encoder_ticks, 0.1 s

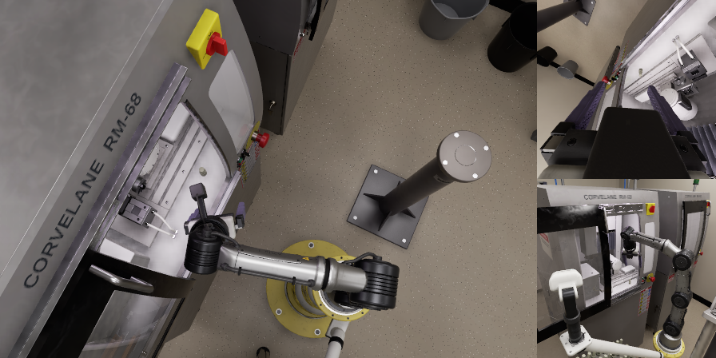R joints -16 0 2 84 -25 91 -109, 347 -7 232, 16 -39 -91, 84 54 -8, 80. Camera 195 95 1236, 9 -20 -98, -90 -43 1
1868,2043,2072,3001,1764,3086,803,80

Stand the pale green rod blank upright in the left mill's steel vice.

1868,2043,2072,3001,1764,3086,803,76
